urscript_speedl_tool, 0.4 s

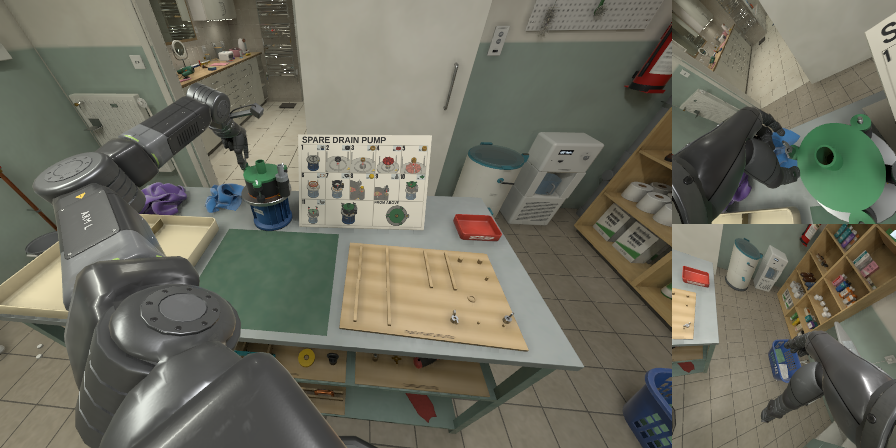R 500 116 -57, 0 100 0, 71 0 71, 96, tips 15 -12 123, 21 106 124, 4 106 125, -13 107 122, -28 104 102. L -293 351 715, 0 100 1, 13 1 -99, 36, tips 15 -12 124, 15 -83 125, 6 -43 69, -10 -41 60, -22 -41 54. Base. Head 45 40. Camera 565, -1 66 75, 100 2 0

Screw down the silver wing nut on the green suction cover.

speedl(in_tool([0.000, 0.000, 0.000, 0.00, 0.00, 0.00]), a=5) # right
rq_move(0) # right
set_thumb([0.000, 0.000, 0.000]) # right
set_index([0.000, 0.000, 0.000]) # right
set_middle([0.000, 0.000, 0.000]) # right
set_ring([0.000, 0.000, 0.000]) # right
set_little([0.000, 0.000, 0.000]) # right
speedl(in_tool([0.000, 0.000, 0.000, 0.00, 0.00, 0.00]), a=5) # left
rq_move(103) # left
set_thumb([0.000, 0.018, 0.000]) # left
set_index([0.000, -0.018, 0.002]) # left
set_middle([0.000, -0.001, 0.007]) # left
set_ring([0.000, 0.001, 0.010]) # left
set_little([-0.001, 0.000, 0.005]) # left
set_base([0.000, 0.000, 0.000])
set_head([0.00, 0.00])
